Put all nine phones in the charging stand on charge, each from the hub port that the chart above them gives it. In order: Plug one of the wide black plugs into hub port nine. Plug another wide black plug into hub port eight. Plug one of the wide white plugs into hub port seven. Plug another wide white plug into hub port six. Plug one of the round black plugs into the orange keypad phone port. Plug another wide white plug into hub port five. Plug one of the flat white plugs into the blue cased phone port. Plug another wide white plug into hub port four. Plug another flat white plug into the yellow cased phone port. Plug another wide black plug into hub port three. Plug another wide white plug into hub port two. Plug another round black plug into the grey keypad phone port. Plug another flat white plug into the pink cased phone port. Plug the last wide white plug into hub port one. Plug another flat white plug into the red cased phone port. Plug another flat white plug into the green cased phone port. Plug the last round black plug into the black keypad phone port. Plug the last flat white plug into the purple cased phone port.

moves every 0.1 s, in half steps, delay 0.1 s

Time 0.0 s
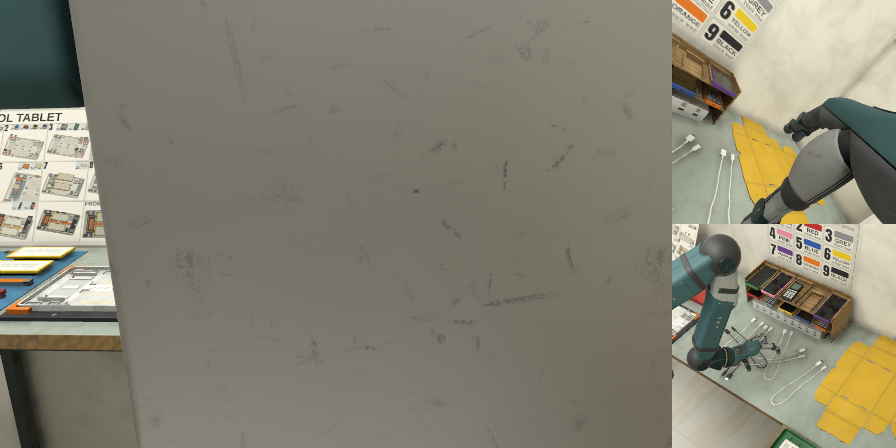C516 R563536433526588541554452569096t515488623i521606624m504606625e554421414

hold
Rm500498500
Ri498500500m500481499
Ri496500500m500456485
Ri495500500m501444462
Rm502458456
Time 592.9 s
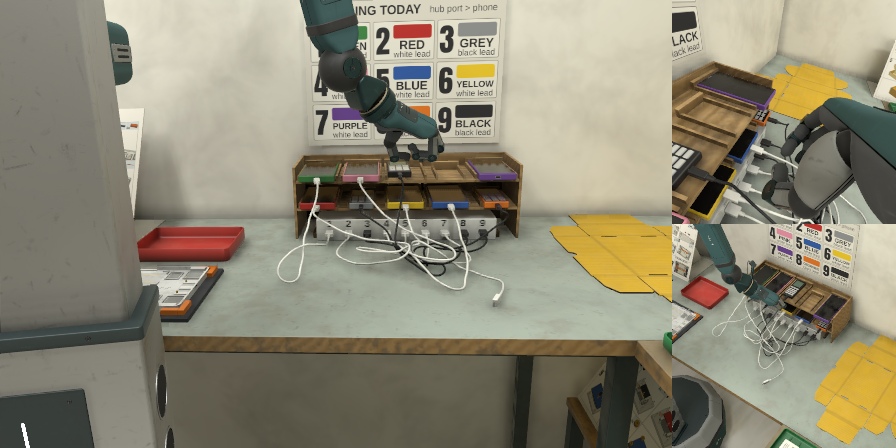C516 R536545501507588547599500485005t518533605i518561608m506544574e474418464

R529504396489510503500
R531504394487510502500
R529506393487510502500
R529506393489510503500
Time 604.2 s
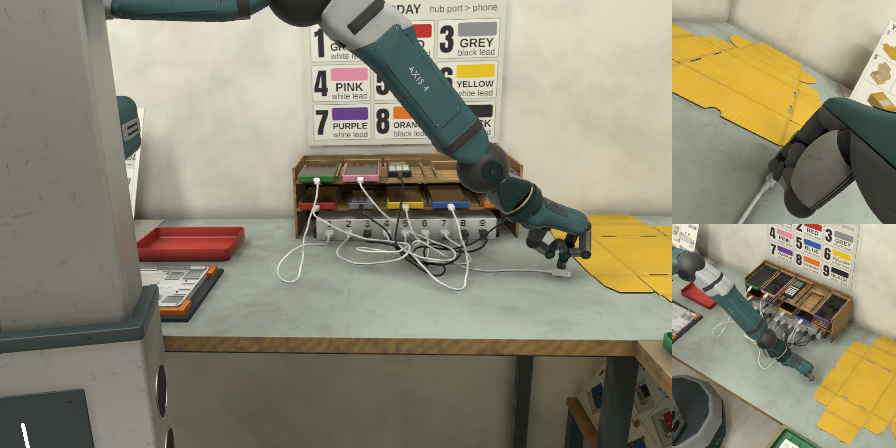C516 R591582467519595526597485483000t521544580i518546624m506543574e490476446

R499510501i499506502
R502510504499498501500
R503510506
R503506506i499502500
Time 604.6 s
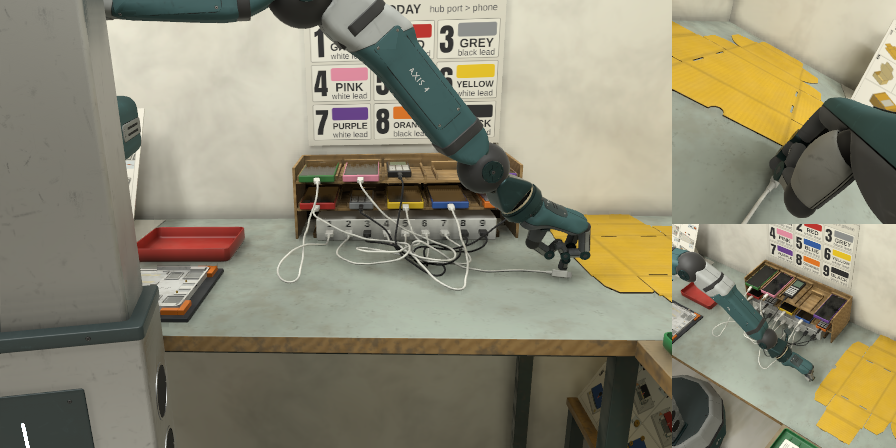C516 R591582467518595525598485484000t521544580i517549625m506543574e490476446

R502500507i500497499
R500500508
R502502507500500500500i501497499
R503502506
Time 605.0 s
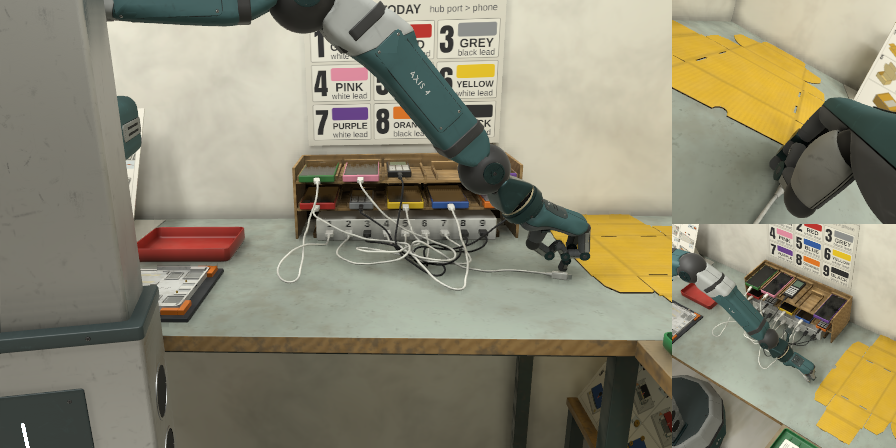C516 R591583469518595526598486485000t521544580i517549625m506543574e490478446

R501500501500500500500i500499500
R500500500
hold
hold
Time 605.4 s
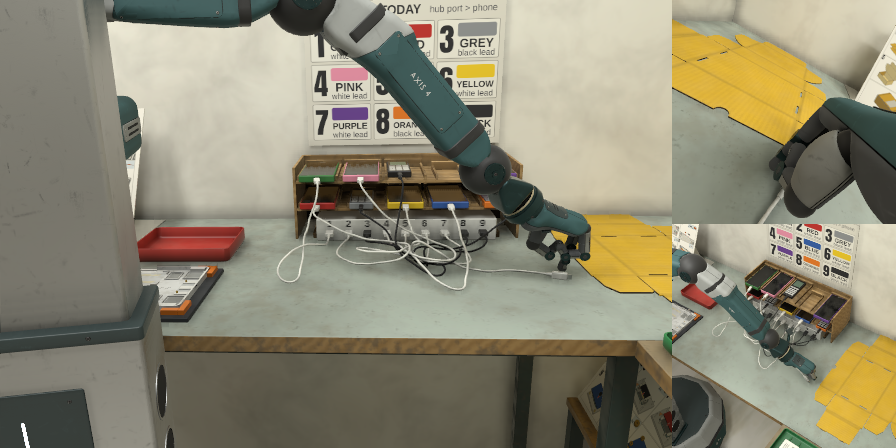C516 R592583469518595526598486485000t521544580i517548625m506543574e490478447

R499490499
R496480493
R494480483499502501500
R492488473
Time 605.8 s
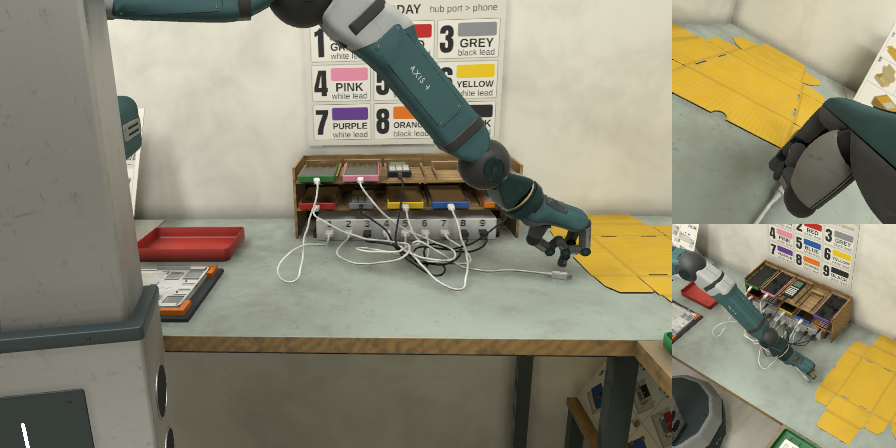C516 R591581468518595525598486485000t521544580i517548624m506543574e490476446

R490494466500504500500
R489500462500506500500
R489504462500506500500
R489508468500504500500
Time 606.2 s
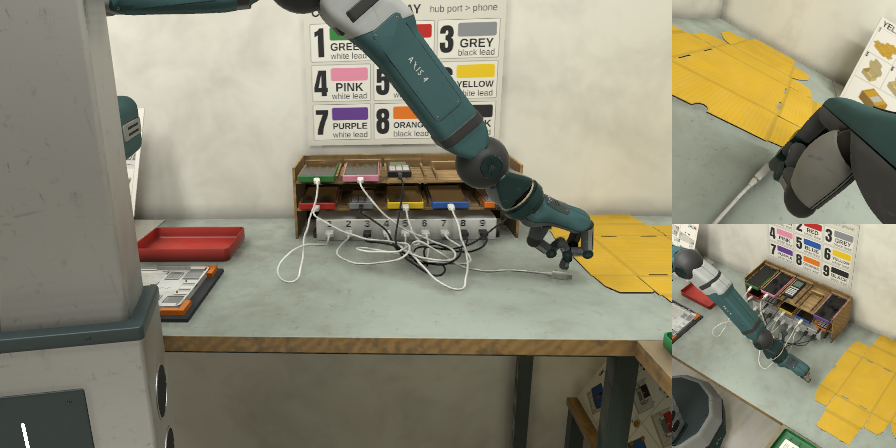C516 R589580462519595525597486482000t521544580i517548624m506543574e490472444

R494506480
hold
hold
hold
R503498511
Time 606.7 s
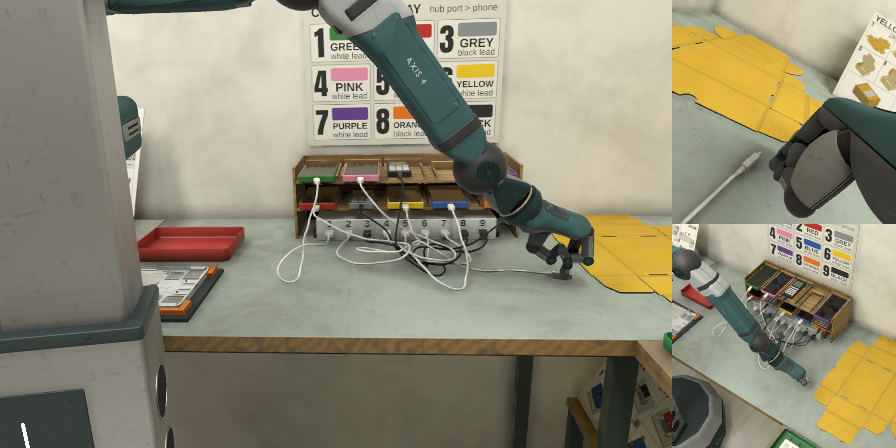C516 R588581458519595524597486480000t521544580i517548624m506543574e490471442

R508498524501498501500
R508498529500496500500
R508500529500496500500
R506508520
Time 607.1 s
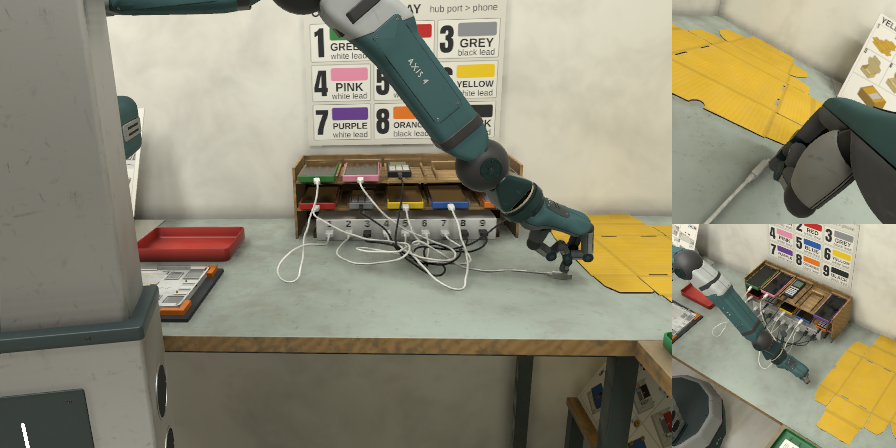C516 R589580461518595525597486481000t521544580i517548624m506543574e490472443

R503514508
hold
R499508501
Ri500501500
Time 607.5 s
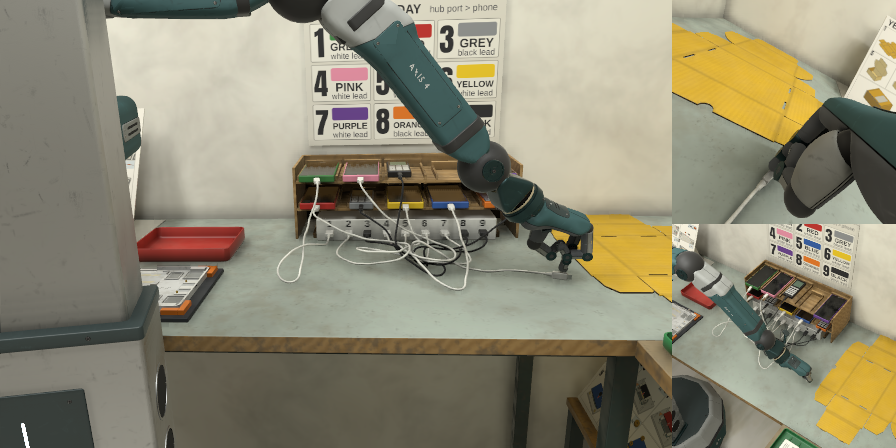C516 R590581464518595525597486482000t521544580i517547624m506543574e490475444

hold
hold
R496508499i499503501
R496506496i499504502
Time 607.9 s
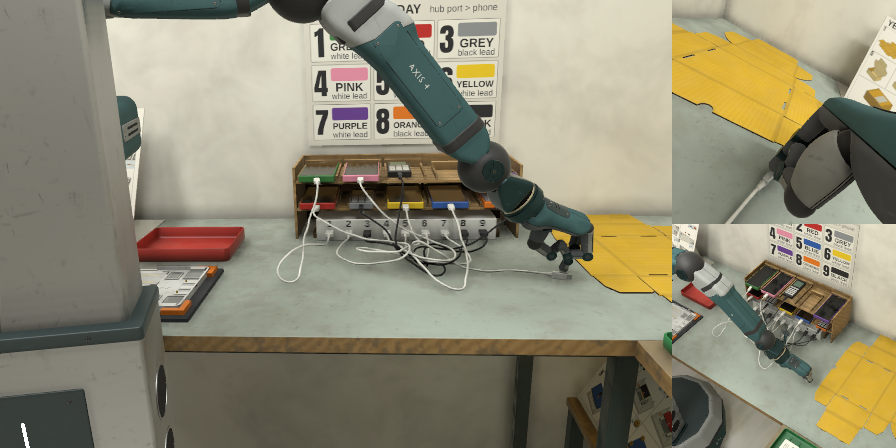C516 R590581464518595525597486482000t521544580i517547624m506543574e490475444

R494506495
R494506492i500501500
R495506490
R496506493
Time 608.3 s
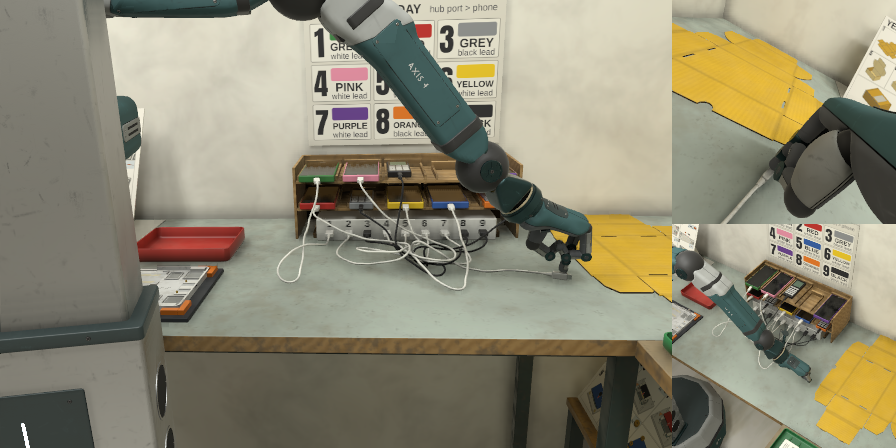C516 R590581463518595525597486482000t521544580i517548625m506543574e490474444

hold
hold
R499504499
hold
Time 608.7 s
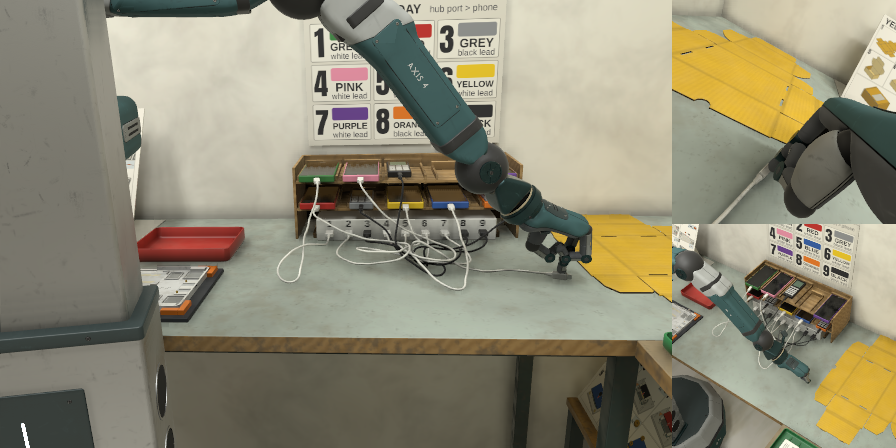C516 R589582462518595525597486482000t521544580i518546624m506543574e490473444

hold
R497504497i499504501
R496504493500500500500
R496504493500502500500
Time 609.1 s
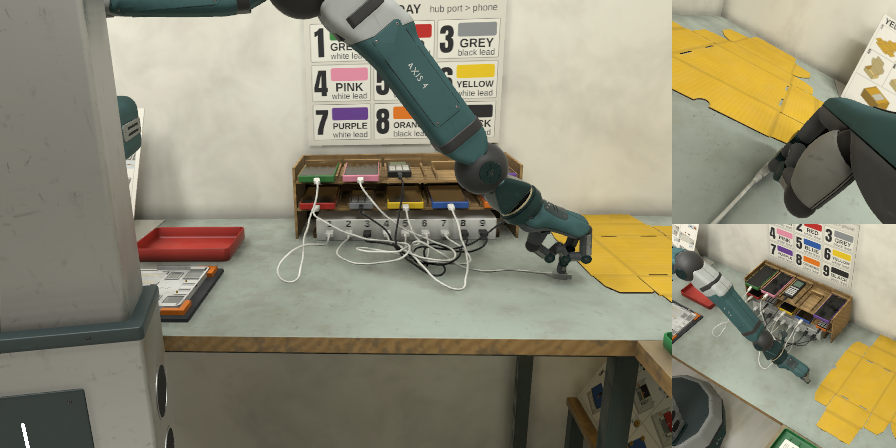C516 R589582462518595525597486482000t521544580i518546624m506543574e490473444

R496504493i499505502
hold
hold
Ri499505502
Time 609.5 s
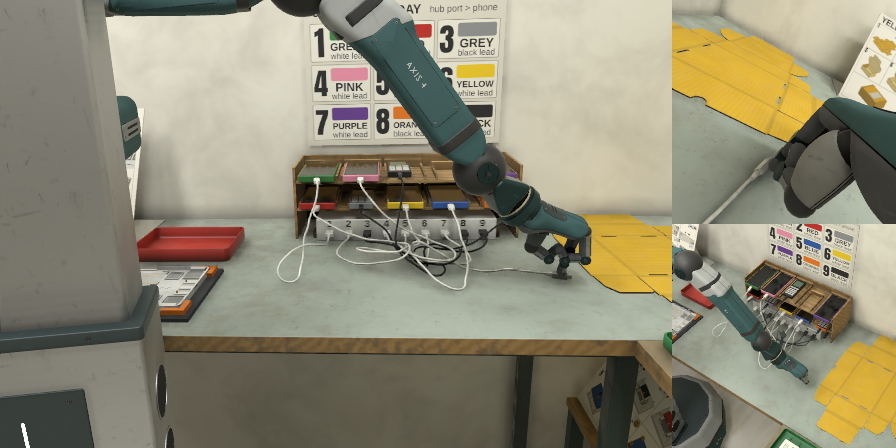C516 R588582461519595525597486481000t521544580i517547624m506543574e490473443

hold
hold
R500504497
R498506496i499505502
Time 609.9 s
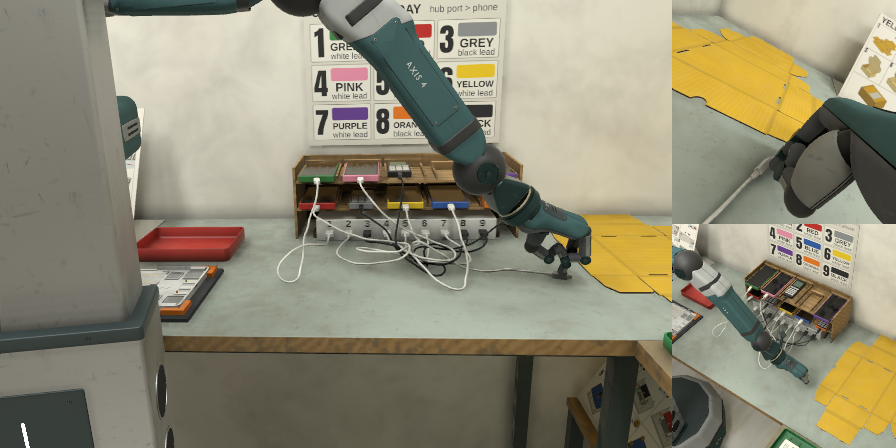C516 R588582461519595525597486481000t521544580i517548625m506543574e490473443

R498506496
R498506496i499504501
R498508496i499502501
hold
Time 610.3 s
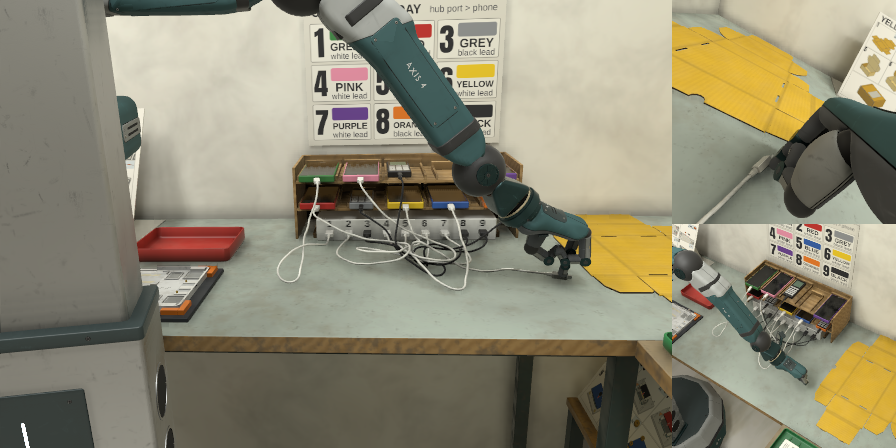C516 R588582460519595524597486481000t521544580i517549625m506543574e490473443

R500506497i500501500
R500504497i500498499
Ri500497499
hold
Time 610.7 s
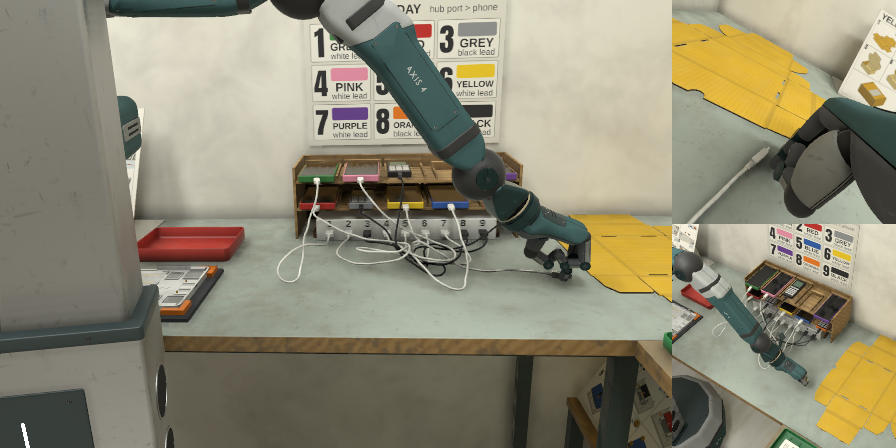C516 R588584459519595524597486481000t521544580i517550625m506543574e490474443

hold
R500490500497498503500i500498500
R499480501493494507500i500499500
R500476503487488507500
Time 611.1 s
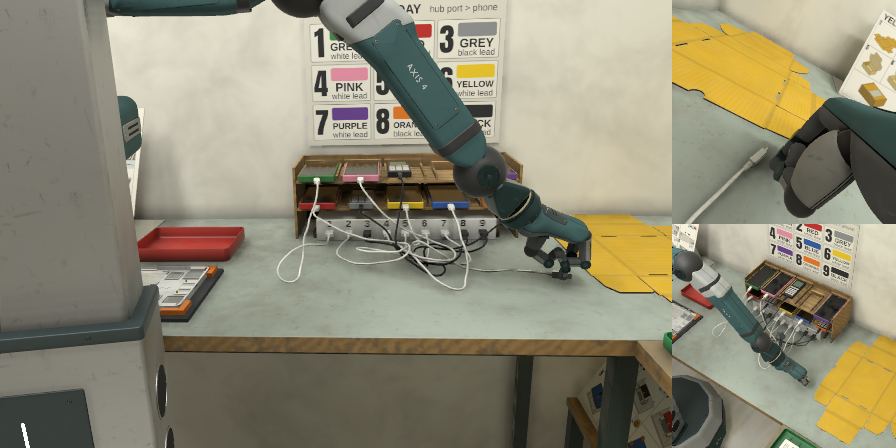C516 R588583459518596524597487481000t521544580i517548625m506543574e490473443

R502480504486484506500
R502486507483482506500
R500490508482480505500
R502492510482478505500
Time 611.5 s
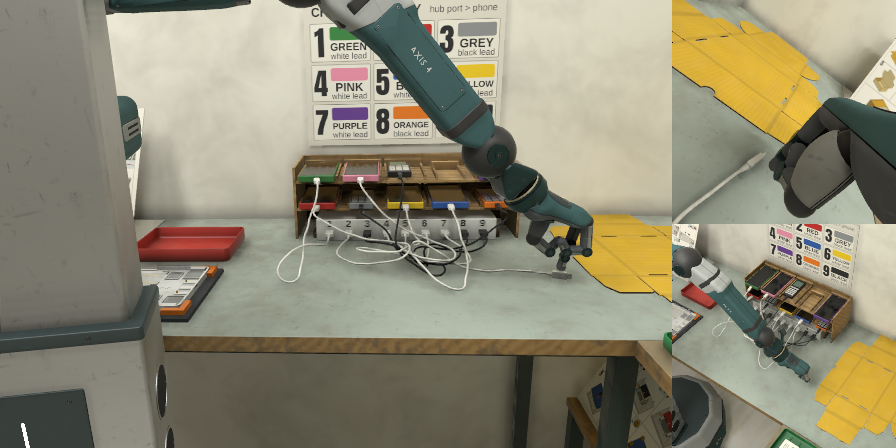C516 R588579460510599513599491495000t521544580i517547624m506543574e490470443

R502496510480478503500
R500498508482476502500
R499496510480476501500
R499496510479474499500
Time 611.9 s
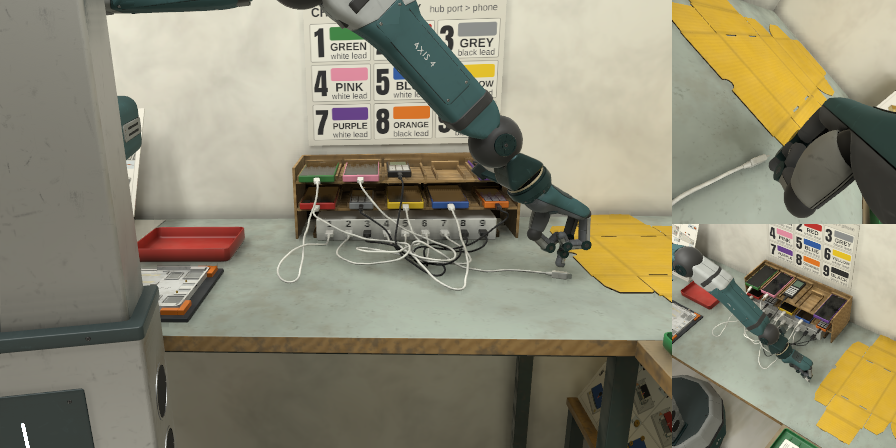C516 R588578462507600500599493514000t521544580i517547624m506543574e490470445

R502496510479472499500
R500498511480472498500
R500498511480472495500
R500498511479472494500
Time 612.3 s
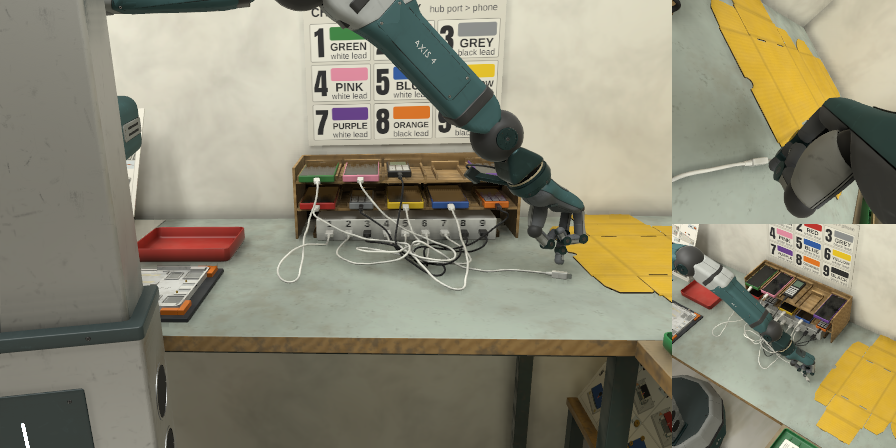C516 R588577463508599488595496532000t521544580i517547624m506543574e489471446

R500498511479472494500
R500498511479472494500
R500498511480472492500
R499498510483478492500
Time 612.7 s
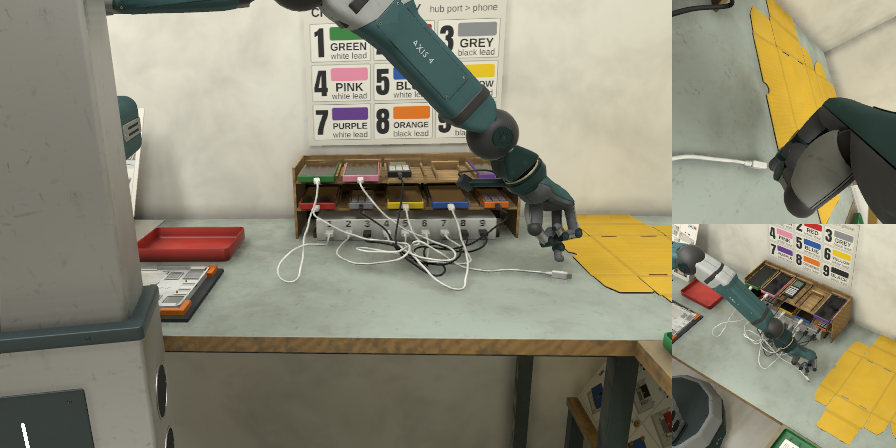C516 R589577465518595474584499554000t521544580i517547624m506543574e489471448

R499500507487484493500
R499500504493490496500
hold
hold
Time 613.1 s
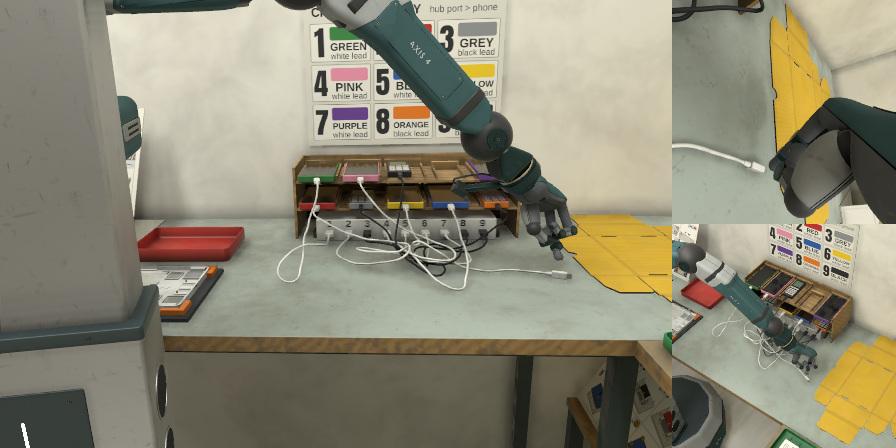C516 R589576466525591468578500563000t521544580i517547624m506543574e489470449

hold
Rt500501502i500504501
Rt499499518i498518504
Rt497481538i497538504
Rt495458541i498546501
Rt496447525i500542495
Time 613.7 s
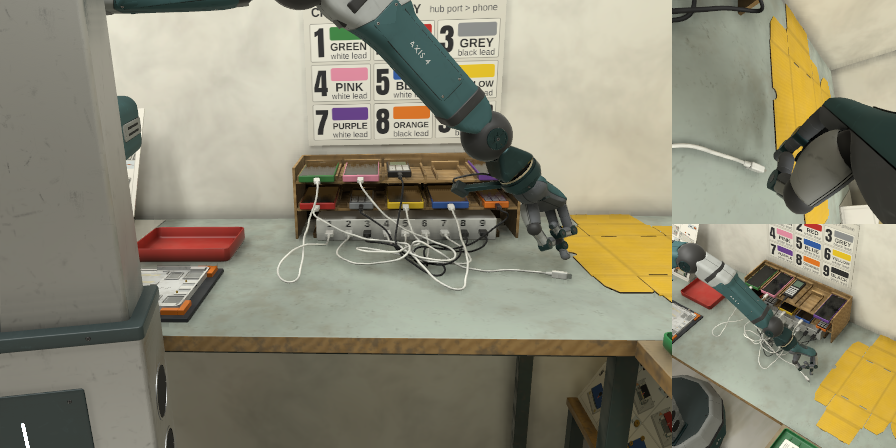C516 R589576466525591468578500563006t519537608i515572629m506543574e489470449

Rt498462508
Rt499480499
Rt499492498
hold
hold
